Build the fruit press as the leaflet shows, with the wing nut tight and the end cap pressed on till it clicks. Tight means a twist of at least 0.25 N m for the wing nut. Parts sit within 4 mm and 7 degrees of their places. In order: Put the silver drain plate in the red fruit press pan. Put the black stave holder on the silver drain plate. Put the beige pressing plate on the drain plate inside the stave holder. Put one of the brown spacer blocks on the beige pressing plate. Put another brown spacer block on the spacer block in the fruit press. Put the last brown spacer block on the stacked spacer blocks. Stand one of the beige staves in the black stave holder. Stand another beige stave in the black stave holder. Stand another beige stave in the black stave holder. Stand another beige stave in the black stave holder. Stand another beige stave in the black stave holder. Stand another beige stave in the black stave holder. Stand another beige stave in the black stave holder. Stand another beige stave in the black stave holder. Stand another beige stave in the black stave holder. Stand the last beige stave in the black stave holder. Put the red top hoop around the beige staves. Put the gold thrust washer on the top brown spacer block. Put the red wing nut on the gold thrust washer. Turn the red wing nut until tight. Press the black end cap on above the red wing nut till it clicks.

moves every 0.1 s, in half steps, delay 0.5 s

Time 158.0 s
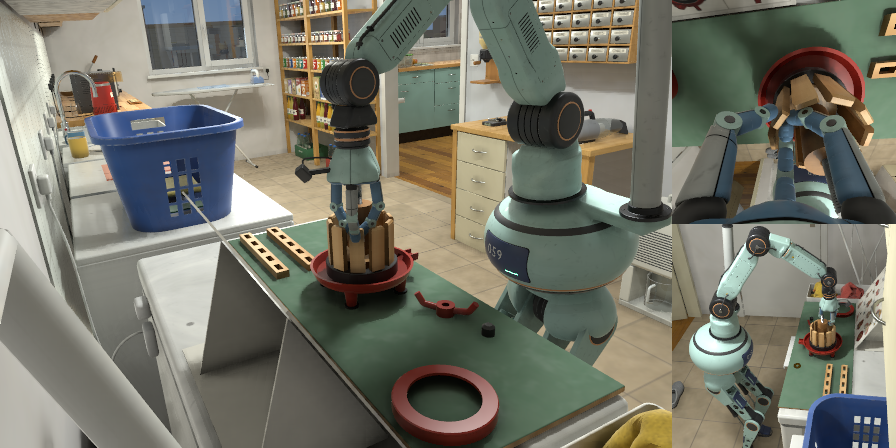C520 R505580460500600497514503599010t500483647i507508644m492508644e565471504

R500468500
R501472502
R501482502
R500490500m499500500
hold
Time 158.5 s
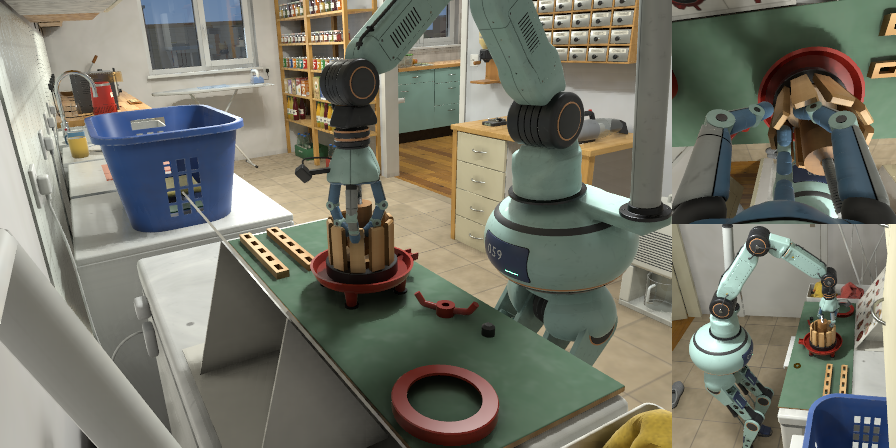C520 R505580460500600497514503599026t500477646i517511646m483510646e565471504

hold
hold
R503478486t500489500i510505500m490506500
R510462466t500477500i521511500m480512500
R522482429500498500500t500469500i529517500m471517500
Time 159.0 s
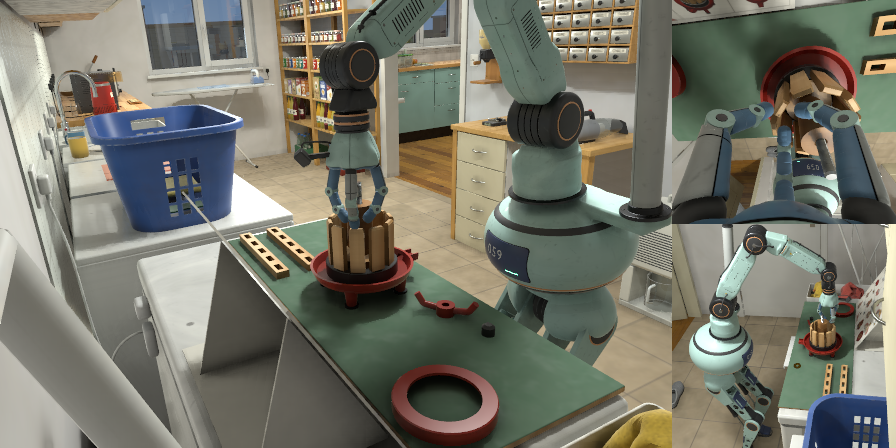C520 R505574461500600497514503599028t500478646i519511646m482511646e568469506

R533512393t500463500i533519500m467519500
R540530377t500463500i534520500m465520500
R543532380502498499500i523513500m477513500
R545534379t500489500i513508499m487508499
R541536379500498500500t500495499
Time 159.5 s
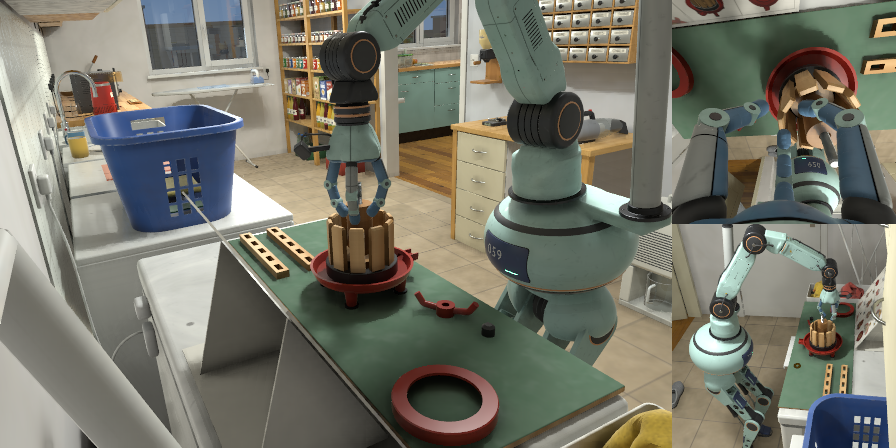C520 R506569457500600497514503599047t500467647i527515646m473516647e569468505

R540538377t500496499
R539540381500498500500t500497500
R538548384t500499500
R536558394501498502500t500501500
R523570422
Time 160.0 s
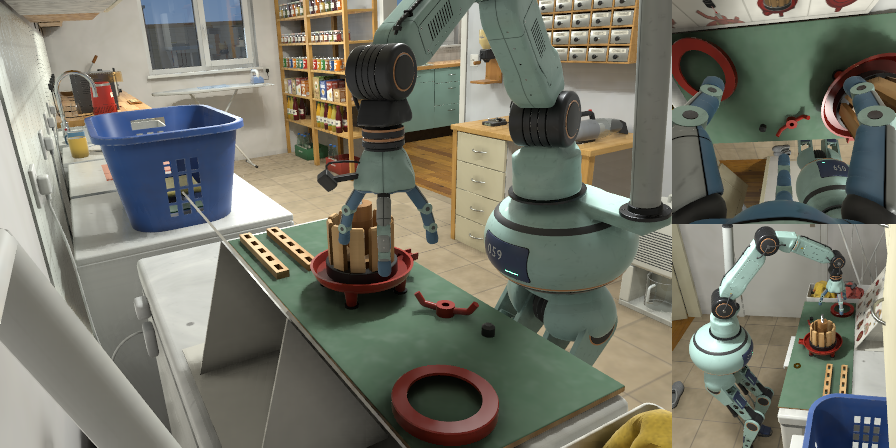C520 R516576426501600498513501599142t500420647i569540647m431540647e567478488

R510578453
R503568481
R500548496
R500522500
R501510502
